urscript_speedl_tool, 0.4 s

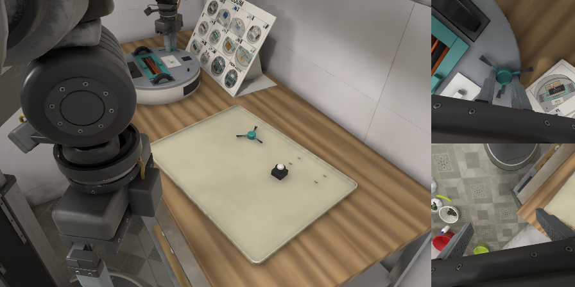R -97 333 218, 0 100 0, 16 0 99, 110. L -173 583 1276, 0 100 0, 56 0 83, 25. Base. Camera 668, 0 64 76, 100 0 0

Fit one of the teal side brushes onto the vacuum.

speedl(in_tool([0.000, 0.000, 0.000, 0.00, 0.00, 0.00]), a=5) # right
rq_move(0) # right
speedl(in_tool([0.001, -0.001, -0.005, 0.00, 0.00, 0.00]), a=5) # left
rq_move(158) # left
set_base([0.000, 0.000, 0.000])
